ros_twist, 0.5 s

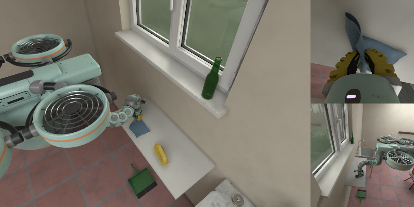R 525 22 919, 1 0 -100, 46 -89 1, 10. Camera 113 -753 1961, 42 56 -71, 81 -59 2

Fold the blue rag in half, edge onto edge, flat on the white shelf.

twist: {linear: {x: -0.015, y: 0.024, z: 0.002}, angular: {x: 0.02, y: -0.05, z: 0.00}}
gripper: {position: 0.009}
